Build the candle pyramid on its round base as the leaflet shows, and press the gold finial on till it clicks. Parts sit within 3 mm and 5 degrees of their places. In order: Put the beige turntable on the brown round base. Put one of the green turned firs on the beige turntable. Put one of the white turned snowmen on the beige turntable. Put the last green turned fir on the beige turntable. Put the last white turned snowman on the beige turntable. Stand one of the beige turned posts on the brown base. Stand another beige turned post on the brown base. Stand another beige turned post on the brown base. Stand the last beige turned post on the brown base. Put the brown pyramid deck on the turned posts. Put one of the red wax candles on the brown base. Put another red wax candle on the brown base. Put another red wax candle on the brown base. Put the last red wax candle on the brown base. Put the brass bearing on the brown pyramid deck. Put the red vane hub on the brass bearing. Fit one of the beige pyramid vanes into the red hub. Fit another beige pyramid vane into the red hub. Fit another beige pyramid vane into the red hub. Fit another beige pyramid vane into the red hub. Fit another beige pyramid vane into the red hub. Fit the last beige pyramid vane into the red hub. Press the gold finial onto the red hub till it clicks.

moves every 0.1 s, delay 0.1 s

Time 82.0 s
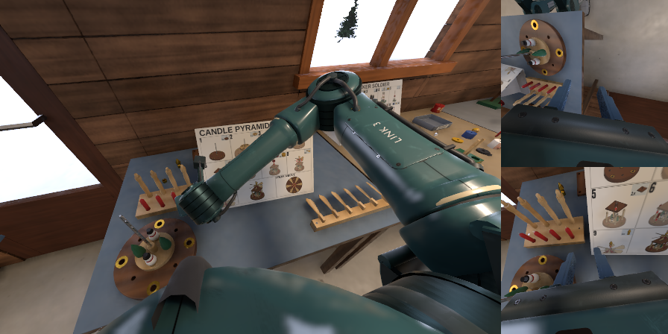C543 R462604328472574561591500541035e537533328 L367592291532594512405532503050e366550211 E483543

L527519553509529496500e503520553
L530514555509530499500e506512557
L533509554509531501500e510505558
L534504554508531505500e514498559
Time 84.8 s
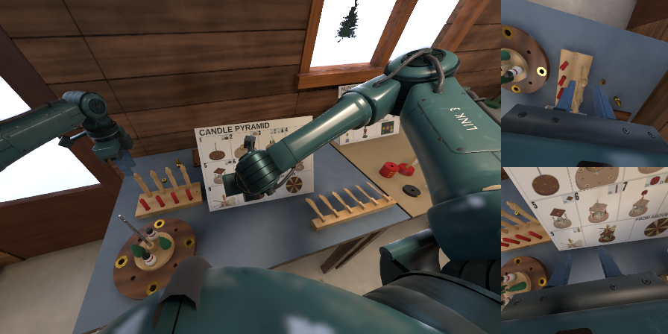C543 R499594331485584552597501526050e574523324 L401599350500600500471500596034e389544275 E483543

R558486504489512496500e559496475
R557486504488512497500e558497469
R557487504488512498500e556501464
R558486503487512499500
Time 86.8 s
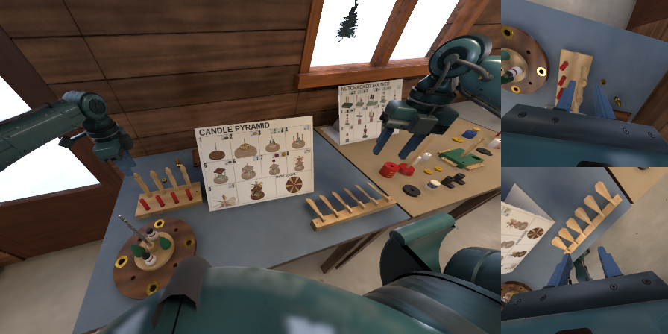C543 R589571336500600500595500470050e626541276 L401599350500600500471500596034e389544275 E483543

L502509500
L503512500
L502513500500500501500
L501517500
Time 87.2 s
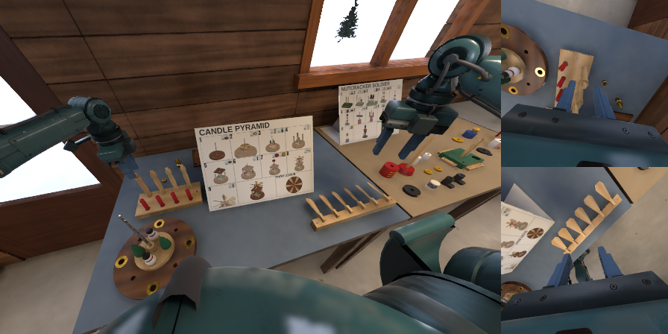C543 R589571336500600500595500470050e626541276 L402603350499600500471499596034e389546275 E483543

L500522501
L499521501
L500514500e501503501
L500507500
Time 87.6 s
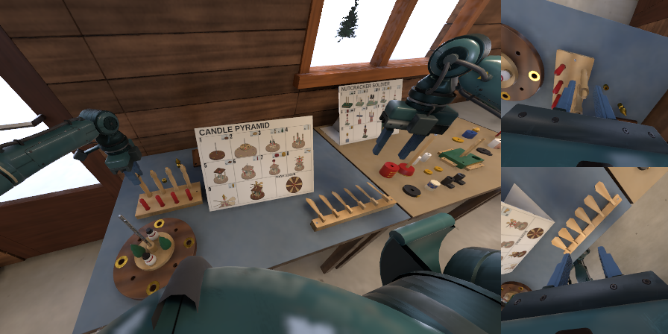C543 R589571336500600500595500470050e626541276 L402611350499600500471499596034e390549275 E483543

hold
L500500500
L501500500500500500481
hold
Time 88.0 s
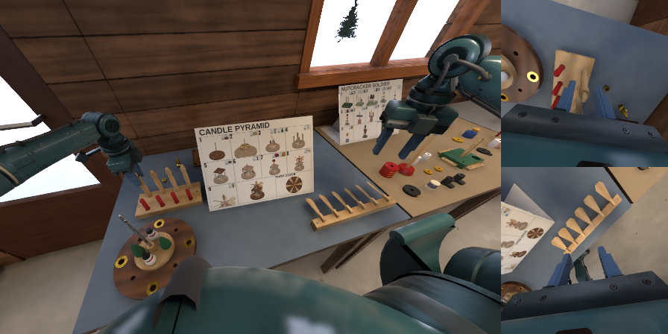C543 R589571336500600500595500470050e626541276 L402612350499600501471499596028e390549275 E483543

L500500500
hold
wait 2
L500494500500500500493
L500488500
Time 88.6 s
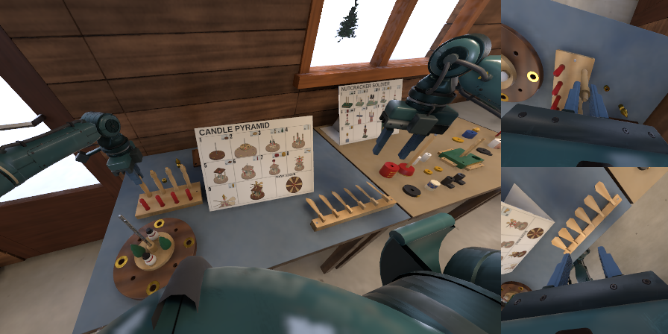C543 R589571336500600500595500470050e626541276 L402612350499600500471499596017e390549275 E483543

L500482499
L499480496500501500500
L495476486500504500500
L490474474499508500500
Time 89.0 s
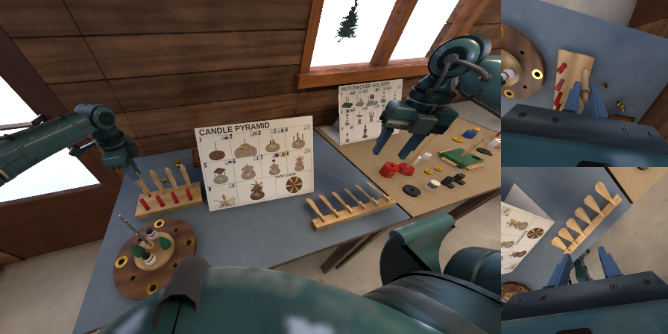C543 R589571336500600500595500470050e626541276 L402604349499600501472499596017e387545273 E483543

L486477463499512499500
L486484455499515499500
L490491450500516499500e470493455
L498495450500517500500
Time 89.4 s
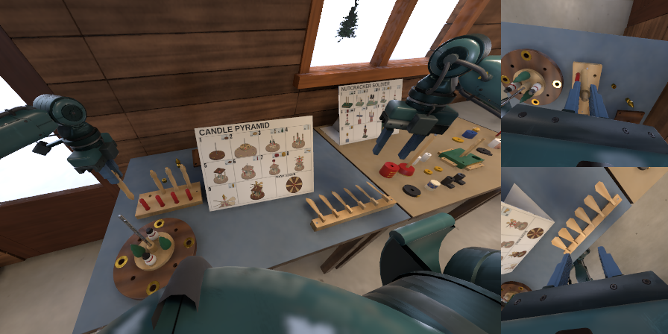C543 R589571336500600500595500470050e626541276 L396595333499600501490499599017e375542257 E483543

L512502452499517500500
L524507458498516499500
L532510465498514499500
L533511473499511500500
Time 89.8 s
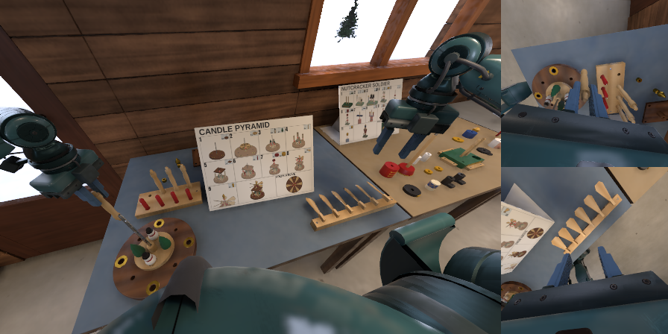C543 R589570336500600500595500470050e626541276 L402596314500600501513500599017e369542245 E483543

L528512482500507500500
L520512489500504499500
L510513496
L503512499
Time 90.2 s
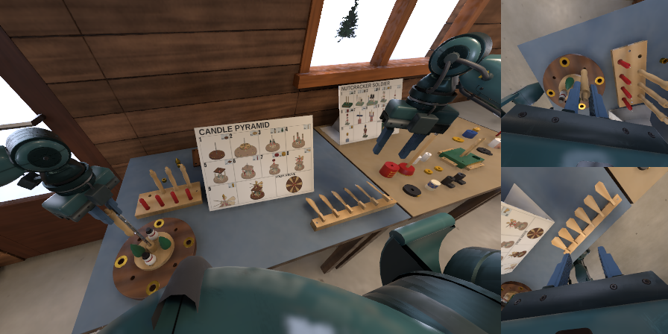C543 R589570336500600500595500470050e626541276 L413601307500600501522499597017e369545244 E483543

L500508500
L500503500
hold
hold
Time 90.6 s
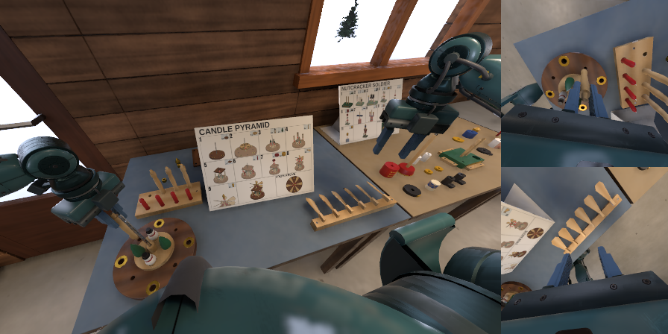C543 R589570336500600500595500470050e626541276 L413604307500600500523499597017e369545244 E483543

L500503501
L500505501500500501500
L499507501501500501500
L499507501
L500506501
